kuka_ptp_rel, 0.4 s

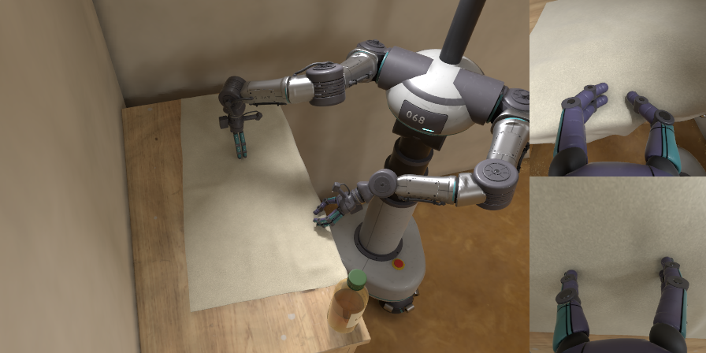R joints 110 0 -68 83 -113 73 56, 325 -410 891, 0 0 -100, 66 75 0, 83, tips 0 -50 96, 8 49 97, -8 50 97. L joints 89 9 78 85 47 33 -49, 428 -114 892, 54 -62 -57, -82 -53 -20, 19, tips 0 15 96, 8 -15 97, -8 -15 97. Torso joints 265. Camera 1003 78 1790, -54 -32 -78, -51 86 0

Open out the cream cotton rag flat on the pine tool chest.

L: GRIP(20.4)
